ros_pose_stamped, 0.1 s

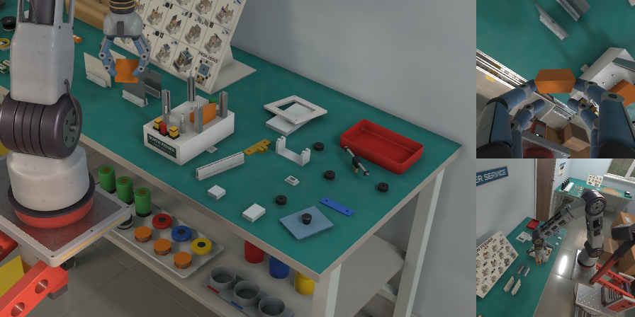R 690 192 168, -8 -7 -99, 63 -78 0, 53, tips 18 -35 147, 18 34 147, -18 27 146, -18 -27 146. Base. Camera -389 -1053 1100, 62 51 -59, 64 -76 2
pose: {position: {x: 0.6903, y: 0.1922, z: 0.1676}, orientation: {x: 0.941, y: 0.335, z: -0.049, w: 0.017}}
gripper: {position: 0.0528}
thumb: {thumb_x: 0.0184, thumb_y: -0.0346, thumb_z: 0.1466}
index: {index_x: 0.0184, index_y: 0.0342, index_z: 0.1469}
middle: {middle_x: -0.0184, middle_y: 0.0266, middle_z: 0.1463}
ring: {ring_x: -0.0184, ring_y: -0.0266, ring_z: 0.1465}
base: {forward: 0.0000, left: 0.0000, turn_left: 0.000}

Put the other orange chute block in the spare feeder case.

pose: {position: {x: 0.7043, y: 0.1739, z: 0.1731}, orientation: {x: 0.912, y: 0.407, z: -0.048, w: 0.021}}
gripper: {position: 0.0376}
thumb: {thumb_x: 0.0184, thumb_y: -0.0291, thumb_z: 0.1456}
index: {index_x: 0.0184, index_y: 0.0256, index_z: 0.1449}
middle: {middle_x: -0.0184, middle_y: 0.0236, middle_z: 0.1453}
ring: {ring_x: -0.0184, ring_y: -0.0236, ring_z: 0.1455}
